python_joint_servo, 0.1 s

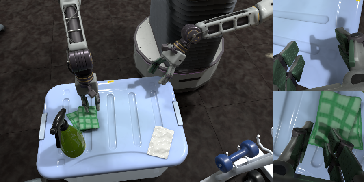R joints 20 70 -33 85 72 -67 5, 549 -574 447, 19 1 -98, 1 -100 -1, 32. L joints 66 7 -101 92 36 -39 42, 459 -269 471, 30 -64 -71, -90 -43 0, 70. Torso joints 13. Camera 1094 -486 1276, -57 11 -81, 17 98 1
right.servo_j([0.358, 1.225, -0.568, 1.477, 1.250, -1.170, 0.093])
right.gripper.move(0.032)
left.servo_j([1.144, 0.120, -1.769, 1.601, 0.622, -0.680, 0.731])
left.gripper.move(0.070)
torso.move(0.013)

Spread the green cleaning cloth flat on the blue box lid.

right.servo_j([0.377, 1.169, -0.584, 1.433, 1.205, -1.147, 0.088])
right.gripper.move(0.024)
left.servo_j([1.145, 0.121, -1.769, 1.602, 0.622, -0.679, 0.730])
